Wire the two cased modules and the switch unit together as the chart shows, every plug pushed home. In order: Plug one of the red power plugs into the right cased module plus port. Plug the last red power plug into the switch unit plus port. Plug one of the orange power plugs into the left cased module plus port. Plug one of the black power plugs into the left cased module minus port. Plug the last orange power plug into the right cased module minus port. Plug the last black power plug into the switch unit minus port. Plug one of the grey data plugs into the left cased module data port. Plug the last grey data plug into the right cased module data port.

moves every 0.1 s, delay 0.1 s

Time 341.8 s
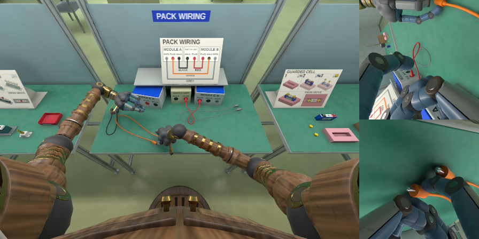C556 R465720355454584528428446544000t500535615i518501680m500492639r482501680e591667287 L435684390586546479450569447000t500465615i525500679m500508640r475500679e371637301 E500556

hold
Ri499498499
Rt500499506
Lt500500507
hold
Rr501499500
Rt500500507
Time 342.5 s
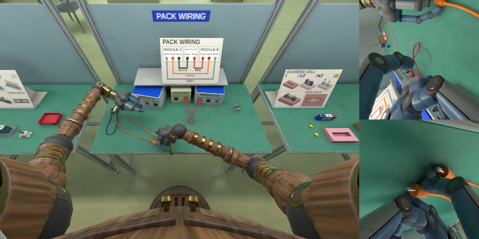C556 R465720355454584528428446544000t500535615i519501680m500492640r482501680e591667287 L435684390586546479450569447000t500465614i525500679m500508639r475500679e371637301 E500556

hold
R501500499i499499500 Lt500501506
Rt500499507r500499500
R501499499
Rt500499506i500499500
Ri499499500r501499500 Lt500500507
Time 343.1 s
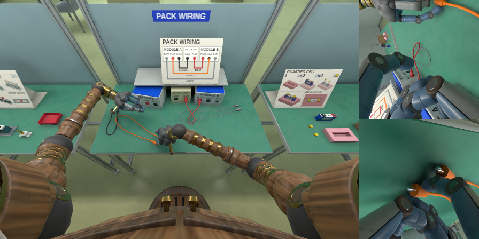C556 R465720355454584528428446544000t500535615i519501680m500492640r482500680e591667287 L435684390586546479450568447000t500465614i525500679m500508639r475500679e371637301 E500556

Ri497499500r503500500
Ri492499499r509500498
Rt500500507i487499494r513500494
hold
R501501500 Lt500501506
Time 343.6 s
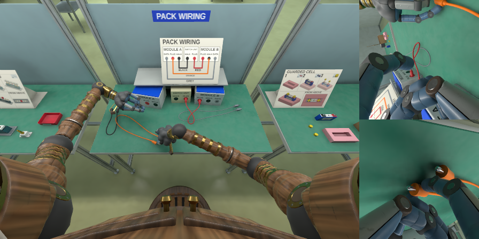C556 R465720355454584528428446544000t500535615i518501681m500492639r483500681e591667288 L435684390586546479450569447000t500465615i525500679m500508640r475500679e371637301 E500556

Ri489499494
hold
Rt500499506
Lt500500507
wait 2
R501489499503499498500
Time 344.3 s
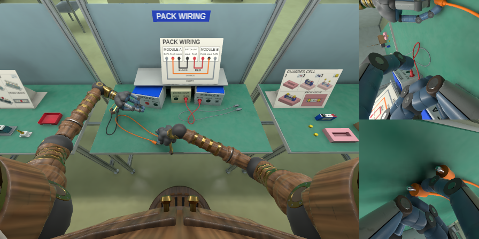C556 R465720355454584528428446544000t500535615i518501680m500492640r484500680e591667288 L435684390586546479450569447000t500465614i525500679m500508639r475500679e371637301 E500556

R500478500507498497500
R500477500511496495500 Lt500501506
R500481499514494493500
R500484500516493493500
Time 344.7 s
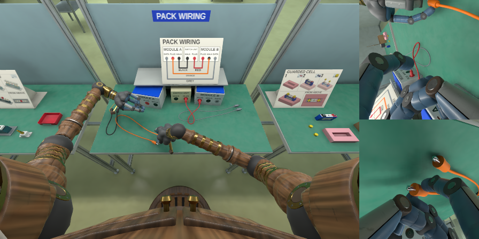C556 R465713355457583535424446536000t500535614i518500681m500492639r484500680e591666290 L435684390586546479450568447000t500465615i525500679m500507640r475500679e371637301 E500556

R500486500516493493500
R500486500516493492500 Lt500500507
R501486501516493492500
R501487502516493493500
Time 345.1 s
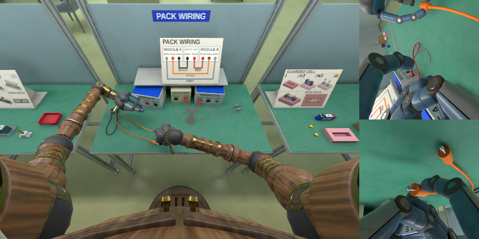C556 R465706356462577552414450511000t500535615i518500681m500492640r484500680e593662296 L435684390586546479450569447000t500465615i525500679m500508639r475500679e371637301 E500556

R500487503516493493500
R500487503516494493500
R501487504516494493500 L502499497501501500500t500501506
R501488504516493492500 L506498490504506500500
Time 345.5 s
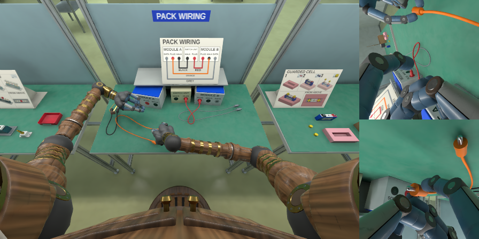C556 R465700358464567565409460491000t500535614i518500681m500492639r484500680e594659300 L435684390586546479450569447000t500465615i525500679m500507640r475500679e371637301 E500556

R501489506516493492500 L511498483508510500500
R501490507516493493500 L516500481510512500500
R501490508516493493500 L518503481510514501500t500500507
R501492509516494493500 L519506483509514501500
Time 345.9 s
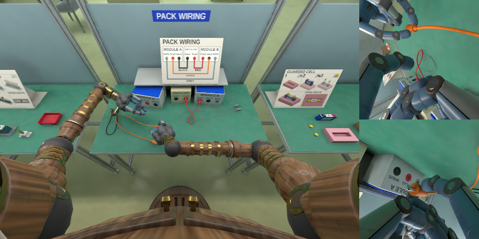C556 R465695362463554576407475473000t500534615i518500681m500492640r484500680e595654306 L440684383582549472443574464000t500465614i525500679m500508639r475500679e372639300 E500556

R501494510516494493500 L518508486509513501500e505499507
R501499511514494494500 L517508488507510500500e504500506
R501503511511495495500e501491512 L514507491505507500500
R501502506e500494508 L508504494503504500500t500501506
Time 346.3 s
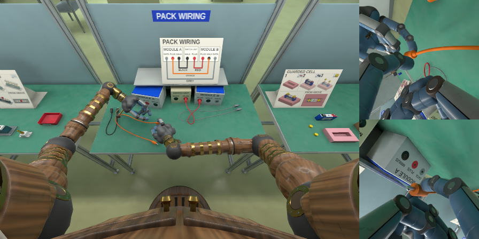C556 R465693367461541583408491462000t500535614i518500681m500492639r484500680e595651310 L446688378577553464438577482000t500465615i525500679m500508640r475500679e373640300 E500556

R501500501
L501499499
hold
Lt500500507
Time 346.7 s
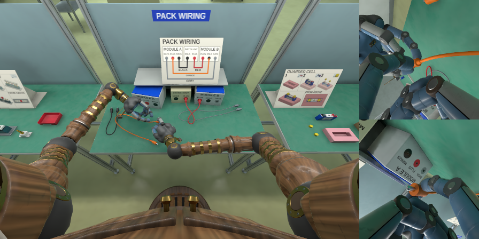C556 R465693369460538584409495459000t500534615i518500681m500492640r484500680e595650312 L448689377575554463438577486000t500465615i525500679m500508640r475500679e374640301 E500556

hold
hold
hold
R501499499501500500500 L508504496500501499500
L516509494t500501506
